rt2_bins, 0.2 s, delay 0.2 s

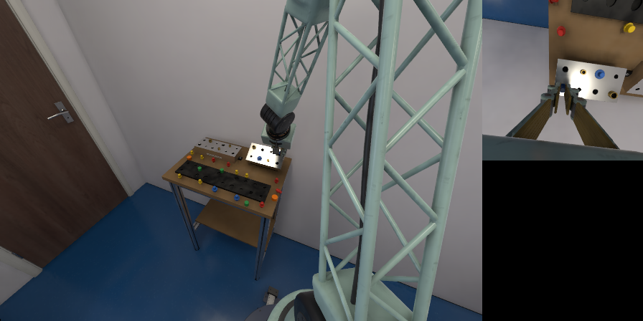R 656 -260 999, 41 -40 -82, 70 71 0, 11. Base. Head -21 39. Camera 60 179 1523, 72 -28 -63, -36 -93 0

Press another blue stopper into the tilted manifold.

0 129 128 126 128 128 128 246 128 128 128 128 128
